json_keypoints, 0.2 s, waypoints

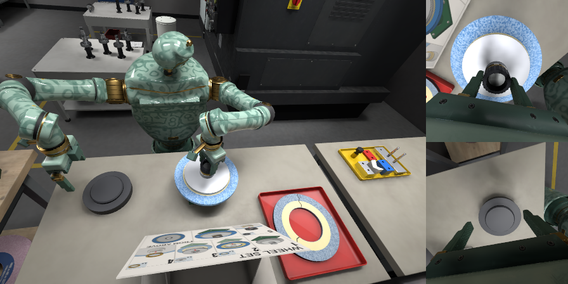R 505 -329 158, 0 -1 -100, -100 5 0, 110. L 539 109 160, -2 0 -100, -92 -40 2, 58. Base. Camera 928 -13 731, -64 21 -74, 21 97 10
{"right": {"points": [505.6, -328.0, 278.3, 570.1, -331.9, 158.1, 440.5, -325.7, 158.5]}, "left": {"points": [541.5, 109.3, 279.8, 503.9, 93.3, 160.5, 575.0, 124.4, 159.1]}, "base": [0.0, 0.0, 0.000]}

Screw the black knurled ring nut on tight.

{"right": {"points": [505.9, -327.9, 278.2, 570.6, -331.8, 158.1, 440.8, -325.4, 158.3]}, "left": {"points": [543.2, 111.0, 280.2, 506.6, 112.4, 161.0, 573.9, 107.2, 159.4]}, "base": [0.1, 0.1, 0.000]}
